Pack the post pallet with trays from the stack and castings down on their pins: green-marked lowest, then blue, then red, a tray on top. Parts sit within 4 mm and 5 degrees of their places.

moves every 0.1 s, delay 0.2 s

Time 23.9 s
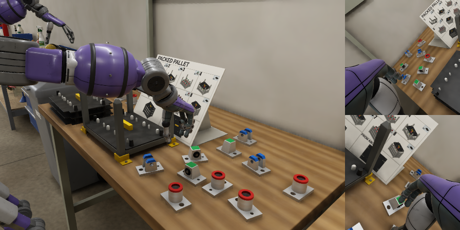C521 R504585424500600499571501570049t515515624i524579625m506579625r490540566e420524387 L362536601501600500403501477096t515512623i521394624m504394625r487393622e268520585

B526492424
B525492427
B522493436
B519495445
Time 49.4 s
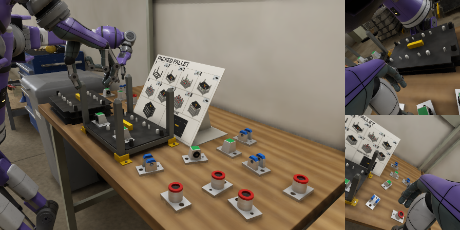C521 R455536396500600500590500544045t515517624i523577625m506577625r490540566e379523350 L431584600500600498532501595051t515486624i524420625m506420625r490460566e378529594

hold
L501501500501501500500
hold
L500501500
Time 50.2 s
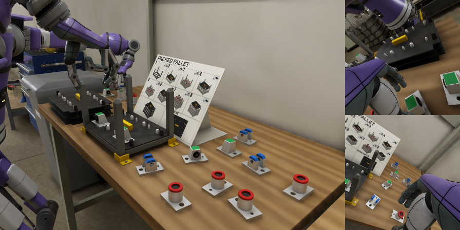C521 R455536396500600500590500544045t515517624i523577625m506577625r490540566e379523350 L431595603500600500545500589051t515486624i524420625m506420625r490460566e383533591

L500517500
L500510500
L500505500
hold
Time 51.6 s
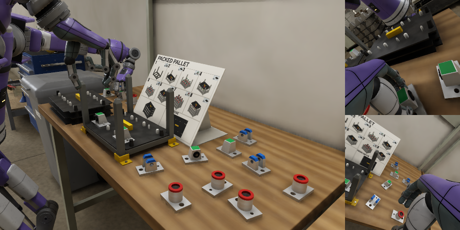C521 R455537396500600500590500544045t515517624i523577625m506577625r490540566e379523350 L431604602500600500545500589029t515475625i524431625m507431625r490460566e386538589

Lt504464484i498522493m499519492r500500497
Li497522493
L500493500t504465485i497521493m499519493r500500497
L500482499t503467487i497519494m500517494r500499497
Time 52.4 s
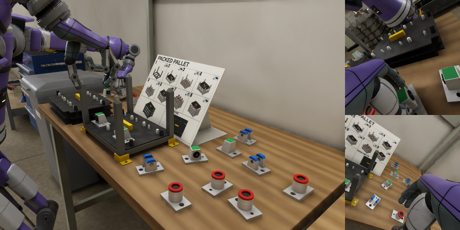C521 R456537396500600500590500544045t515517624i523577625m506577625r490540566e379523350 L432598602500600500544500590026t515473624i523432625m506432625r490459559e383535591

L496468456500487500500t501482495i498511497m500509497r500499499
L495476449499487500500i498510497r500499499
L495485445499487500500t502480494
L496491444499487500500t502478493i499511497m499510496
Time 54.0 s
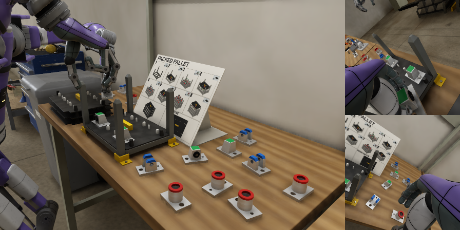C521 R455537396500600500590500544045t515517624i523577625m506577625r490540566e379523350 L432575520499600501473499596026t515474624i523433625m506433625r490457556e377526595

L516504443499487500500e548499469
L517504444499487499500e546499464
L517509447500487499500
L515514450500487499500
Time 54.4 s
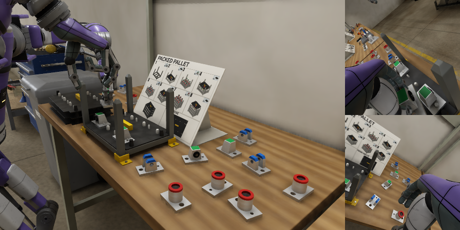C521 R456536396500600500590500544045t515517624i523577625m506577625r490540566e379523350 L438576497499600501456499590026t515474624i524433626m507432625r490457556e395524585

L512521461499489499500
L508524476499492499500
L504519490500495499500t502477493m499511496
L501511496
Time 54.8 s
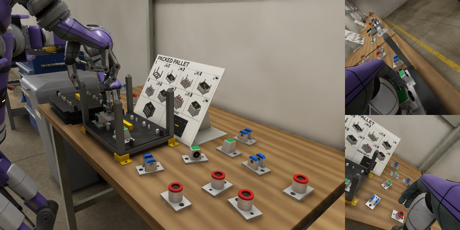C521 R456537396500600500590500544045t515517624i523577625m506577625r490540566e379523350 L444582477499600501441499581026t515474624i524433626m507432625r490457556e410527569

hold
L500500499
hold
L500502500499499500500
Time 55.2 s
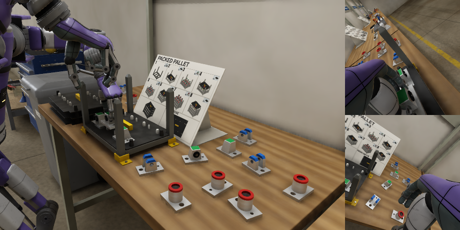C521 R455536396500600500590500544045t515517624i523577625m506577625r490540566e379523350 L445587475500600501437499578026t515474624i524433626m506433625r490457556e412531567

L500507500498498501500
L500511500497498501500
L501513500
L500512500
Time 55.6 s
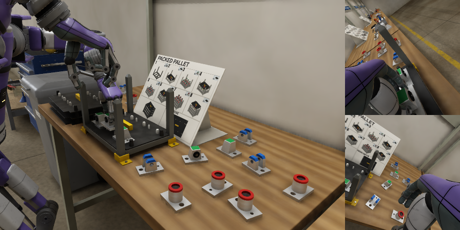C521 R455537396500600500590500544045t515517624i523577625m506577625r490540566e379523350 L445589474499600499436500577026t515474624i524433626m506433625r490457556e412532567

L500511500
L500508500e500501500
hold
hold
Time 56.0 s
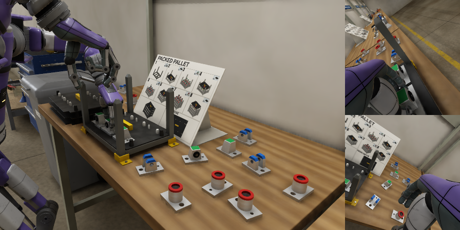C521 R455537396500600500590500544045t515517624i523577625m506577625r490540566e379523350 L445594474499600498436501577026t515474624i524433626m506433625r490457556e411536567

hold
Lt501488497i499506498m500506498
L500500500t500499500i500501500m500501500
L500499500t500501500i500499500m500499500
L500497500t500501500i500498500m500498500
L500488501t500502500i500498500m500498500
L499477504t500502500i500497500m500497500
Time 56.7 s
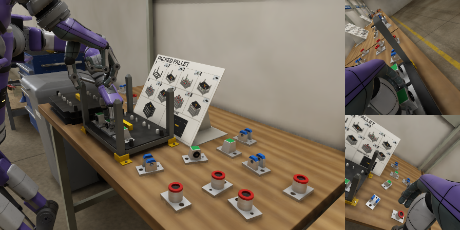C521 R455537396500600500590500544045t515517624i523577625m506577625r490540566e379523350 L445594474499600498436501577029t515476624i524432626m506432625r490457556e411536567

L497466514t500508500i500492500m500492500r500501504
L493462526t500509500i500490500m500491500r500502506
L490469540i500493500r500503507
L487481550r500501506e461485539
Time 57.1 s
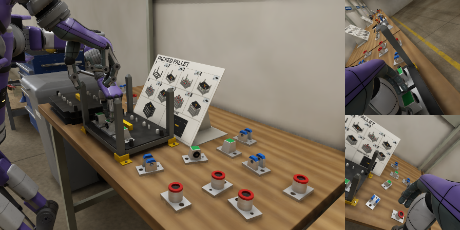C521 R456537396500600500590500544045t515517624i523577625m506577625r490540566e379523350 L444586477499600498436501577036t515478624i524428626m506427625r490458556e410531569

L486492556r500500504e453491540
L486498557e448496538
L485503557501499501500r500500502e446500533
L486505555501496501500r500500501e446501527
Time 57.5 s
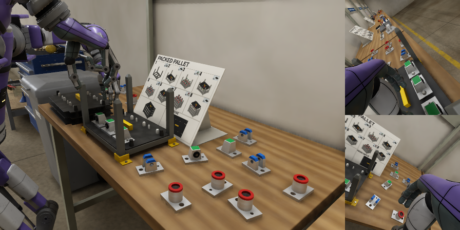C521 R455536396500600500590500544045t515517624i523577625m506577625r490540566e379523350 L439577496500600497436502577050t514486624i524421626m506421625r490460564e395524585

L487505551501489501500
L488506548500483501500
L489507546500481500500
L489506545501480500500
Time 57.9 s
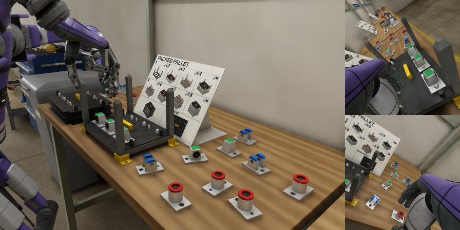C521 R455536396500600500590500544045t515517624i523577625m506577625r490540566e379523350 L434578518499600498431501572050t514486624i524421626m506421625r490460566e373525596

L488507546501480500500
L489506544501480500500
L489507544501480501500
L489506545501480501500
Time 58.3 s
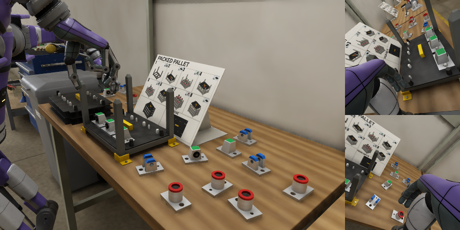C521 R455537396500600500590500544045t515517624i523577625m506577625r490540566e379523350 L429581537500600498413501550050t515486624i524421626m506421625r490460566e352526600

L489507545501480500500
L488507545501480500500e466500496
L488507545500480500500e469502494
L489506545500481500500e473502493
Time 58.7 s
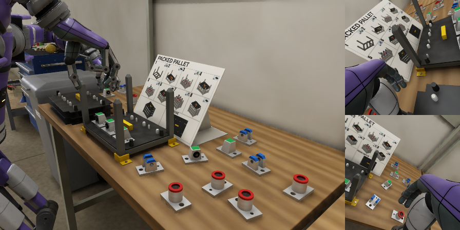C521 R455537396500600500590500544045t515517624i523577625m506577625r490540566e379523350 L424583556500600498403501523050t515486624i524421626m506421625r490460566e336525599

L489506546501480500500
L489507545501480501500
L489506545501480501500
L488507545500480501500
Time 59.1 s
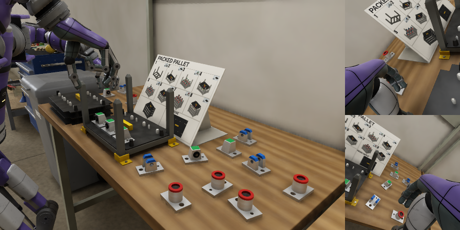C521 R455536396500600500590500544045t515517624i523577625m506577625r490540566e379523350 L419586574500600499400500495050t515486624i524421626m506421625r490460566e324525597

L488507545501480500500e487503495
L489507545501480500500
L490506544501481500500
L489506544500481500500
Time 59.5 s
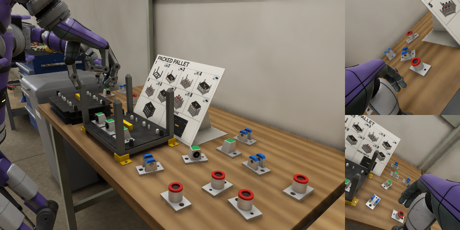C521 R455537396500600500590500544045t515517624i523577625m506577625r490540566e379523350 L414589593500600499406499466050t515486624i524421626m506421625r490460566e318525595

L490505537500483500500
L493504529501487500500
L496502516501493500500
L499501505
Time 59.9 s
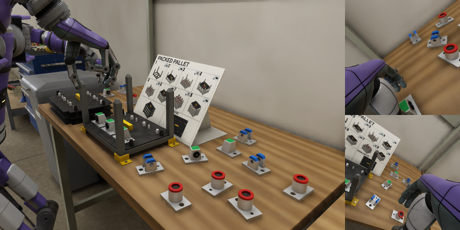C521 R455536396500600500590500544045t515517624i523577625m506577625r490540566e379523350 L410591611500600499418499442050t515486624i524421626m506421625r490460566e317525594

hold
hold
hold
L500511500500499501500
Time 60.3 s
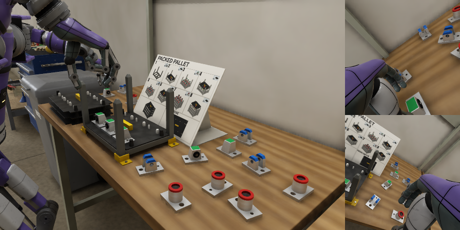C521 R455537396500600500590500544045t515517624i523577625m506577625r490540566e379523350 L409592615500600500422500437050t515486624i524421626m506421625r490460566e317525594

L500522500
L500526500
L500523500e507505503
L500518500
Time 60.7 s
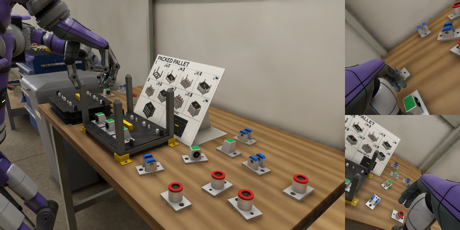C521 R455537396500600500590500544045t515517624i523577625m506577625r490540566e379523350 L409597615499600500423499437050t515486624i524421626m506421625r490460566e319525595

L500511500
hold
hold
hold
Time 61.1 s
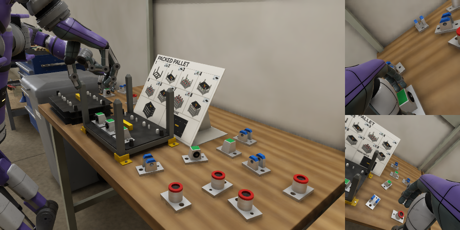C521 R455537396500600500590500544045t515517624i523577625m506577625r490540566e379522350 L409604615499600500422499437050t515486624i524421626m506421625r490460566e321526596

hold
Lt500497500i500503500m500503500
Lt500491500i500509500m500508500
Lt500488500i500513500m500512500
Lt500489500i500508500m500512500
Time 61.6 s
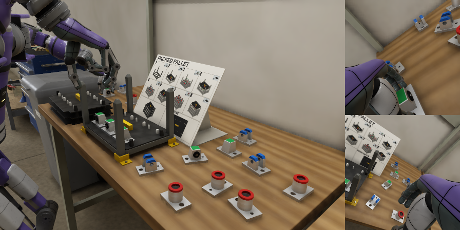C521 R455537396500600500590500544045t515517624i523577625m506577625r490540566e379522350 L409604615499600500423499437048t515485624i524422626m506422625r490460566e321526596

Lt500496500i500506500m500505500
Lt501500500m500500499
Lt502486496i499510497m500506497r500500499
Lt503471490i498516495m499513495r500500497
Lt504463485i497519493m499517493
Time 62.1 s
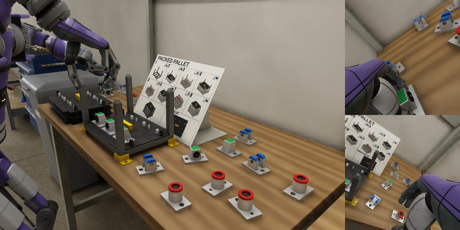C521 R455537396500600500590500544045t515517624i523577625m506577625r490540566e379522350 L409604615499600500423499437030t515477625i524432626m506431625r490460566e321526596

Li497519493r500500497
L500499500t504464485i497521493m499517493r500500497
L500491500t504466486i498520493m499516494
L501481499t504469488i498518494m500515494r500500497
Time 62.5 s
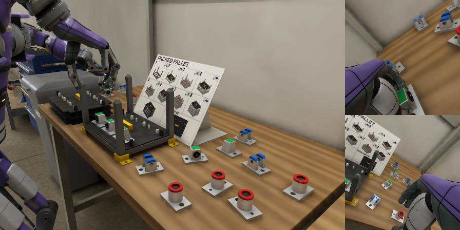C521 R455537396500600500590500544045t515517624i523577625m506577625r490540566e379522350 L409604614499600500423499437026t515474624i524433625m506433624r490460563e321526596

L503469497500498500500t503474491i498516495m500513496r500499497
L506461494500497500500t502478493i498514496m500511496
L510457490500496500500t502481495i498512497m499509497r500499497
L513457487500495500500t502483495i498511497m499508497r500499498e505502502
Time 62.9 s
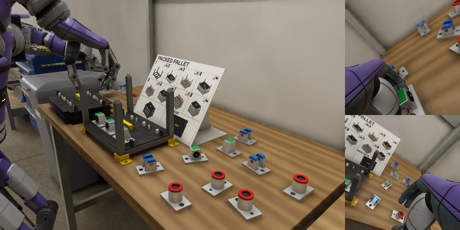C521 R455536396500600500590500544045t515517624i523577625m506577625r490540566e379522350 L410595614499600500424499435026t515474624i524433626m507433625r490459559e319525595

L514459486500495500500t502485497i498510498m499507498r500499498
L512465487500495500500t502486497i499509498r500499499
L510471489500496500500t502481495i498511497m500508497
L508479492t502480494m500508497
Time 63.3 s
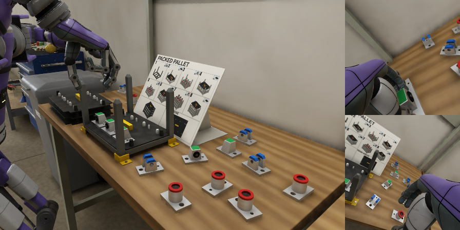C521 R456537396500600500590500544045t515517624i523577625m506577625r490540566e379523350 L415578609500600500428500430027t514475624i524434626m506433625r490458556e321526595

L505488496500499500500t502481495
Li499510497m500507498
L500499500
Lt502480494i499511497m500508497
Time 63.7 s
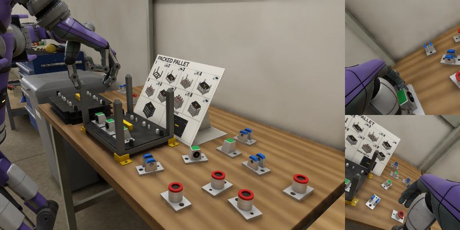C521 R456536396500600500590500544045t515517624i523577625m506577625r490540566e379523350 L418571606500600500430500428027t515475624i523434626m506433625r490457556e325525597

hold
hold
hold
L499500500
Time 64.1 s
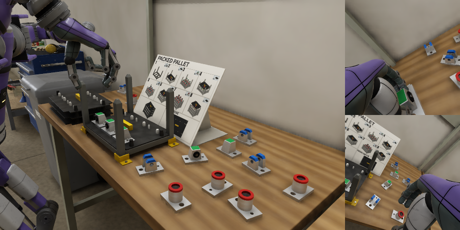C521 R455537396500600500590500544045t515517624i523577625m506577625r490540566e379523350 L418571606500600500430500428026t515475624i524434626m507433625r490457556e325525597

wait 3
B500500501
B500498502
B500495504
B501492506
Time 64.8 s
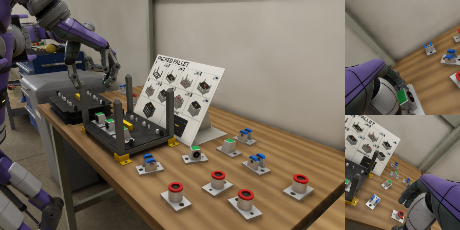C521 R456537396500600500590500544045t515517624i523577625m506577625r490540566e379523350 L417571606500600500430500428026t515475624i524434626m507433625r490457556e324525597

B502490508
B502487510
B502484513
B502482515
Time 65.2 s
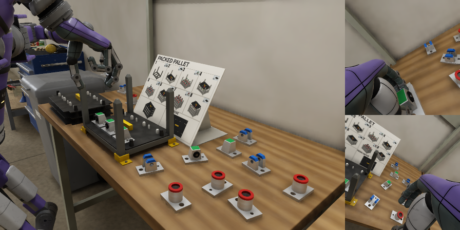C521 R457536396500600500589500546045t515517624i523577625m506577625r490540566e382523348 L416571604500600500432500427026t515475624i524434626m507433625r490457556e323525594

B503480517
B503478518
B504475520
B504473521
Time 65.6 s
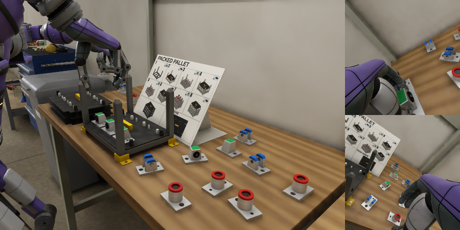C521 R463536393500600500587500549045t515517624i523577625m506577625r490540566e389523343 L412571600500600500435500424026t515475624i524434626m507433625r490457556e320525586

B504471523
B505469525
B505468527
B505466529
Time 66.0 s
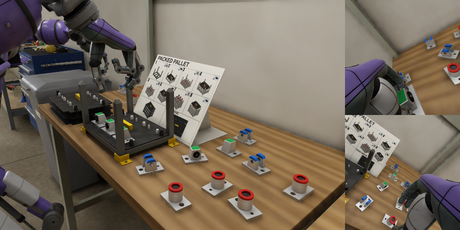C521 R471536390500600500584500555045t515517624i523577625m506577625r490540566e400523335 L408571594500600500439500420026t515475624i524434626m507433625r490457556e317525574

B505464529
B506463530
B506462531
B507460533
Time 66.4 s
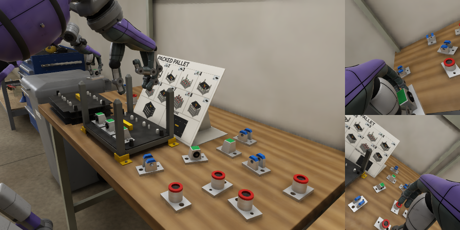C521 R481536388500600500579500561045t515517624i523577625m506577625r490540566e416523327 L402571585500600500446500416026t515475624i524434626m507433625r490457556e313525558

B507460532
B507459533
B506459533
B506459534
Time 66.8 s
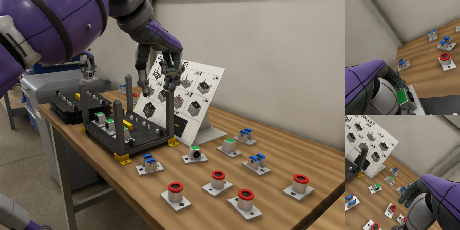C521 R494536385500600500573500568045t515517624i523577625m506577625r490540566e434523319 L397571575500600500454500411026t515475624i524434626m507433625r490457556e311525539

B507458534
B507458535
B507459534
B506459534
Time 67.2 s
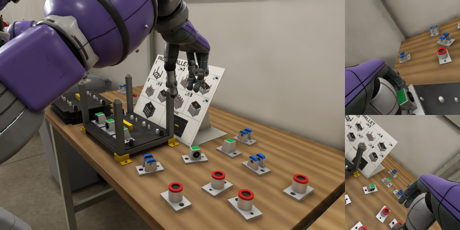C521 R507536384500600500566500575045t515517624i523577625m506577625r490540566e455523312 L392571563500600500463500407026t515475624i524434626m507433625r490457556e310525519

B506458534
B506460532
B507460532
Lt503481495 B506462531
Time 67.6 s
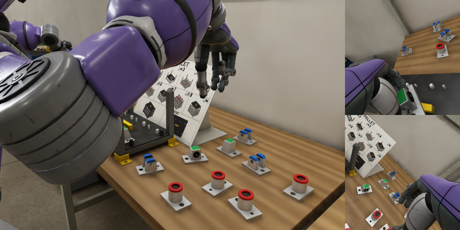C521 R521536384500600500558500581045t515517624i523577625m506577625r490540566e475523307 L389571551500600500472500404026t515475624i524434626m507433625r490457556e311525499

B506462531
B506463530
B506464529
B505467528
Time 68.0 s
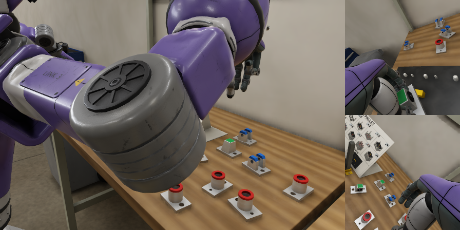C521 R534537386500600500551500586045t515517624i523577625m506577625r490540566e495523305 L387571540500600500481500402026t515475624i524434626m507433625r490457556e314525481

B505469526
B504470524
B504472522
B504474521
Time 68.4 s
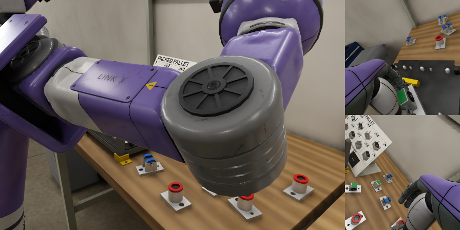C521 R545537388499600500543500590045t515517624i523577625m506577625r490540566e513523304 L386571529500600500489500401026t515475624i524434626m507433625r490457556e318525465

B504476520
B503479518
B502481515
B502484513
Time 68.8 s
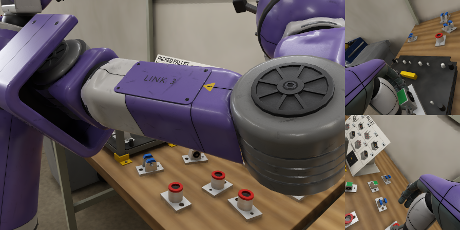C521 R553537390499600500538500593045t515517624i523577625m506577625r490540566e526523305 L386571521500600500495500400026t515475624i524434626m507433625r490457556e322525453

B502486511
B502488510
B501491507
B501494505
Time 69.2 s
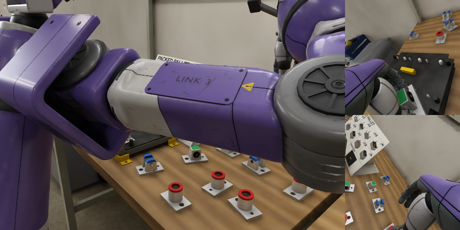C521 R559537391500600500534500594045t515517624i523577625m506577625r490540566e535523305 L386571516500600500499500400026t515475624i524434626m507433625r490457556e325525446

B500497503
hold
hold
hold
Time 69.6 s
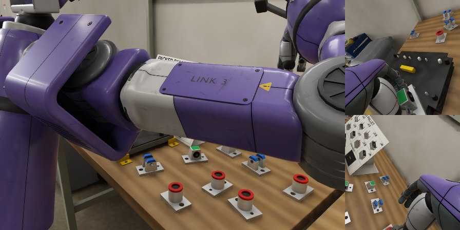C521 R561537392500600500532500595045t515517624i523577625m506577625r490540566e539523306 L386571514500600500501500400026t515475624i524434626m507433625r490457556e326525443

hold
L517502505500495500500
L535506511500490500500
L550509515500487501500
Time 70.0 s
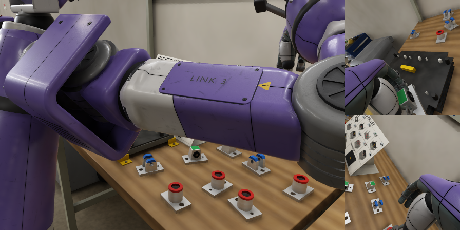C521 R560536392500600500532500595045t515517624i523577625m506577625r490540566e539523306 L386571514500600500501500400026t515475624i524434626m507433625r490457556e326525442

L554509515500485501500
L556509512500484501500
L557509508500484500500
L557510502499484501500e559502539
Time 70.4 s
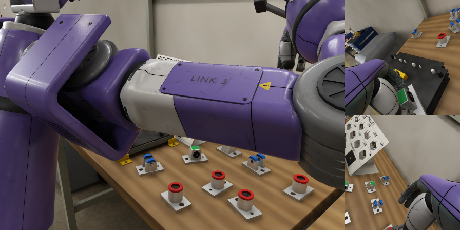C521 R561537393500600500532500595045t515517624i523577625m506577625r490540566e539523306 L403574520499600499518499402026t515475624i524434626m507433625r490457556e340525461

L557510496499484501500e562501533
L556510491500485501500e562503526
L554510486500485500500e562507519
L551510483500485500500e560508513
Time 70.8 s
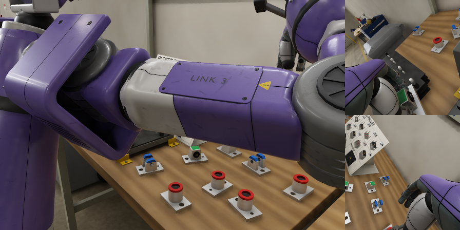C521 R560536392500600500532500595045t515517624i523577625m506577625r490540566e539523306 L427579521499600498541498409026t515475624i524434626m507433625r490457556e365526478

L548512482500486500500t501481495e557504508
L538514484500489500500e548500504
L525511490500492500500e533496501
L512507495500495500500e517497500
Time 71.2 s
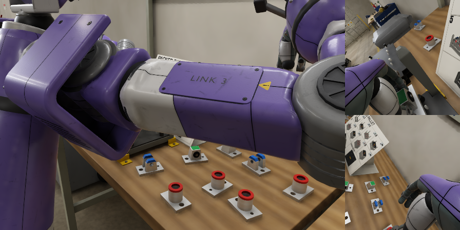C521 R560537392500600500532500595045t515517624i523577625m506577625r490540566e539523306 L448584514499600497559498419026t515475624i524434626m507433625r490457556e390529484

hold
hold
hold
L500505500500501501500
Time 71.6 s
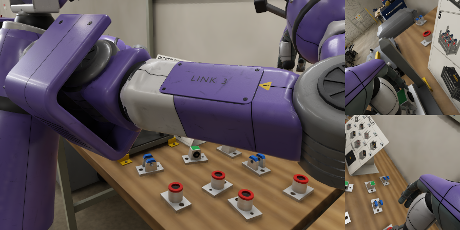C521 R560537392500600500532500595045t515517624i523577625m506577625r490540566e539523306 L455587512499600498566499425026t515475624i524434626m507433625r490457556e399528484

L500510500
L500513500500501501500
L500512501
L500512500
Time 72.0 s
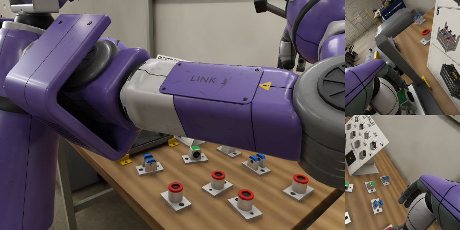C521 R561537392500600500532500595045t515517624i523577625m506577625r490540566e539523306 L455590512498600497565499424026t515475624i524434626m507433625r490457556e399529484

L500511500
hold
hold
L500500500
